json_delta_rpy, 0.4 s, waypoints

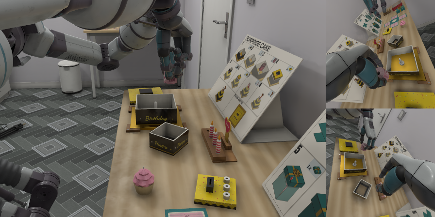R 625 -181 1024, 0 0 -100, 67 74 0, 13, tips 21 35 153, 23 82 155, 9 54 93. L 665 122 928, 1 0 -100, -37 93 0, 39, tips 22 -26 153, 30 -84 154, 5 -87 154. Base. Camera 487 -912 1239, 14 91 -40, 99 -15 0

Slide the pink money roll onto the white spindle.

{"right": {"position": {"x": 0.1, "y": 0.1, "z": -0.2}, "thumb": {"thumb_x": 0.6, "thumb_y": 0.3, "thumb_z": 0.0}, "index": {"index_x": 0.4, "index_y": -0.5, "index_z": -0.5}, "middle": {"middle_x": -0.8, "middle_y": 0.0, "middle_z": -0.3}}, "left": {"position": {"x": -35.4, "y": -48.6, "z": -1.2}, "rotation": {"roll": -0.3, "pitch": 0.3, "yaw": -12.8}, "grip": 0.21, "thumb": {"thumb_x": 0.5, "thumb_y": -8.4, "thumb_z": -2.0}, "index": {"index_x": 0.2, "index_y": 4.8, "index_z": -1.5}, "middle": {"middle_x": 0.2, "middle_y": 3.8, "middle_z": -1.0}}}
